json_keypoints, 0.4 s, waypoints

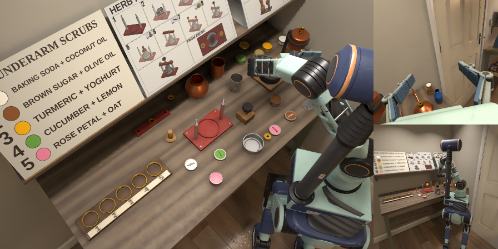R 396 123 220, 35 -93 -10, -93 -36 9, 127. Base. Camera -572 421 1174, 51 14 -85, 26 -97 0
{"arm": {"points": [353.4, 234.9, 231.9, 463.9, 150.0, 213.4, 328.1, 96.7, 226.7]}, "base": [0.0, 0.0, 0.000]}

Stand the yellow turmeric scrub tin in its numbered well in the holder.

{"arm": {"points": [366.7, 293.7, 227.2, 473.9, 241.4, 184.0, 415.8, 183.4, 188.2]}, "base": [0.2, -0.1, 0.000]}
